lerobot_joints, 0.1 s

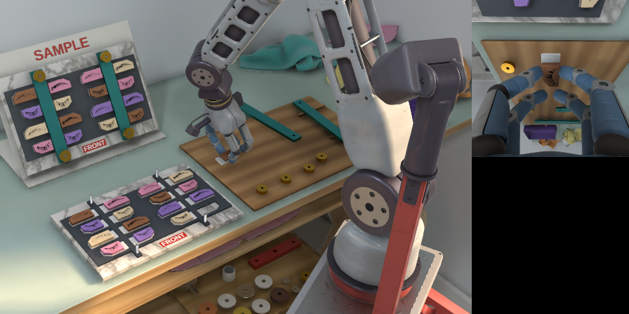R joints 13 22 126 -30 39 34, 679 -171 85, -12 -29 -95, 92 -40 0, 20, tips 19 -17 147, 18 19 147, -18 11 144, -18 -12 144. Torso joints 383. Base. Camera 94 1056 1051, 34 -73 -59, -89 -46 5
{"j1.pos": 13.3, "j2.pos": 22.0, "j3.pos": 126.1, "j4.pos": -29.5, "j5.pos": 38.8, "j6.pos": 34.3, "grip.pos": 16, "thumb_x.pos": 18.9, "thumb_y.pos": -16.7, "thumb_z.pos": 147.1, "index_x.pos": 18.4, "index_y.pos": 18.9, "index_z.pos": 146.7, "middle_x.pos": -18.4, "middle_y.pos": 11.3, "middle_z.pos": 144.5, "ring_x.pos": -18.4, "ring_y.pos": -12.2, "ring_z.pos": 144.4, "t1.pos": 383.1, "forward.pos": 0.0, "left.pos": 0.0, "turn_left.pos": 0.0}

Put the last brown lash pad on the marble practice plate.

{"j1.pos": 5.3, "j2.pos": 20.5, "j3.pos": 129.6, "j4.pos": -28.1, "j5.pos": 39.7, "j6.pos": 42.3, "grip.pos": 4, "thumb_x.pos": 18.9, "thumb_y.pos": -9.9, "thumb_z.pos": 145.0, "index_x.pos": 18.4, "index_y.pos": 9.9, "index_z.pos": 143.7, "middle_x.pos": -18.4, "middle_y.pos": 10.8, "middle_z.pos": 144.5, "ring_x.pos": -18.4, "ring_y.pos": -10.8, "ring_z.pos": 144.5, "t1.pos": 383.1, "forward.pos": 0.1, "left.pos": 0.1, "turn_left.pos": 0.0}
